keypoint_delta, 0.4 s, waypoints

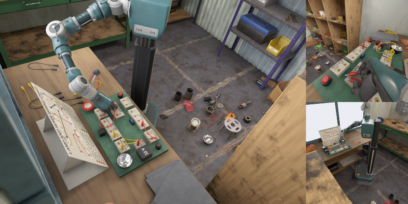R -95 953 811, 32 85 42, 79 0 -61, 8, tips 17 31 106, 18 64 107, 6 43 74, -10 40 66, -21 39 59. Base. Camera 1791, 10 74 67, 99 -14 0

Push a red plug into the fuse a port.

R497510506507502494499501498t500500501i500499500m500500500r500500500l500500500
